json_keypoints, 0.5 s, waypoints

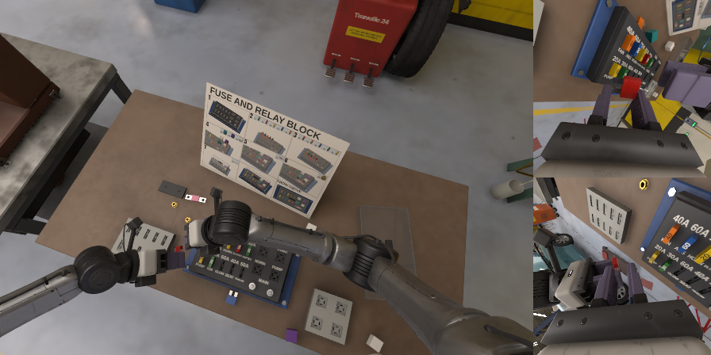R 329 151 1012, 1 66 -75, -4 -75 -66, 19. L 295 210 981, 0 -67 -74, -7 -74 67, 33. Base. Head -11 69. Camera 215 -11 1660, 36 -7 -93, -20 -98 0
{"right": {"points": [328.2, 72.5, 1102.8, 330.1, 166.0, 1025.2, 328.6, 136.9, 999.7]}, "left": {"points": [295.6, 290.3, 1070.2, 293.3, 190.5, 998.5, 297.0, 229.7, 963.3]}, "base": [0.0, 0.0, 0.000], "head": [-0.197, 1.200]}

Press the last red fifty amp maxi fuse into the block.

{"right": {"points": [332.6, 69.4, 1103.3, 333.2, 167.9, 1032.1, 333.1, 140.5, 1004.7]}, "left": {"points": [293.7, 282.5, 1071.3, 293.6, 190.6, 993.5, 293.6, 204.7, 979.4]}, "head": [-0.198, 1.199]}
